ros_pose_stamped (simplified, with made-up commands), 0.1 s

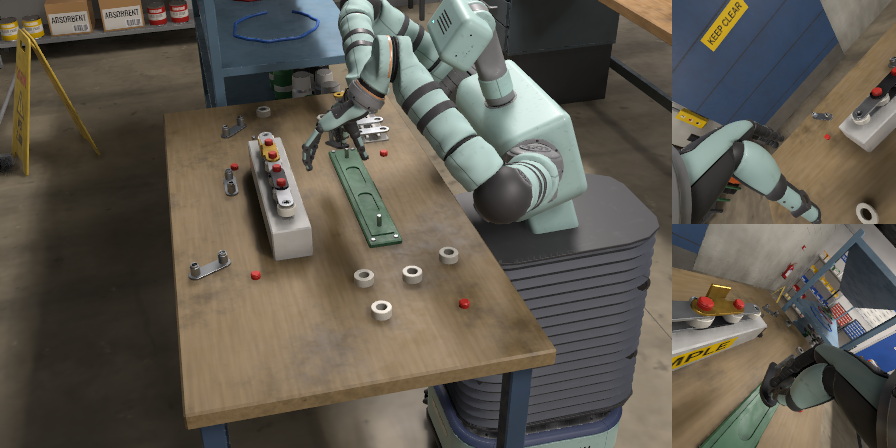R 444 -80 136, 2 -10 -100, 20 -98 10, 0, tips 13 34 104, 21 45 106, 5 48 105. L 516 261 267, 0 0 -100, -100 0 0, 81, tips 13 10 103, 18 -89 104, 3 -90 105. Base. Camera 729 1522 936, -14 -84 -53, -98 19 -4
right_pose: {position: {x: 0.4435, y: -0.0802, z: 0.1359}, orientation: {x: 0.994, y: 0.100, z: 0.007, w: 0.049}}
right_gripper: {position: 0.0000}
right_thumb: {thumb_x: 0.0126, thumb_y: 0.0338, thumb_z: 0.1040}
right_index: {index_x: 0.0206, index_y: 0.0451, index_z: 0.1058}
right_middle: {middle_x: 0.0047, middle_y: 0.0476, middle_z: 0.1050}
left_pose: {position: {x: 0.5160, y: 0.2608, z: 0.2675}, orientation: {x: 0.707, y: -0.707, z: 0.000, w: 0.002}}
left_gripper: {position: 0.0806}
left_thumb: {thumb_x: 0.0127, thumb_y: 0.0103, thumb_z: 0.1033}
left_index: {index_x: 0.0178, index_y: -0.0890, index_z: 0.1043}
left_middle: {middle_x: 0.0034, middle_y: -0.0895, middle_z: 0.1052}
base: {forward: 0.0000, left: 0.0000, turn_left: 0.000}

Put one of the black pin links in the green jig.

right_pose: {position: {x: 0.4231, y: -0.0825, z: 0.1107}, orientation: {x: 0.997, y: 0.044, z: 0.001, w: 0.062}}
right_thumb: {thumb_x: 0.0139, thumb_y: 0.0421, thumb_z: 0.1013}
right_index: {index_x: 0.0188, index_y: 0.0393, index_z: 0.1042}
right_middle: {middle_x: 0.0047, middle_y: 0.0440, middle_z: 0.1033}
left_pose: {position: {x: 0.5156, y: 0.2609, z: 0.2676}, orientation: {x: 0.707, y: -0.707, z: 0.000, w: 0.001}}
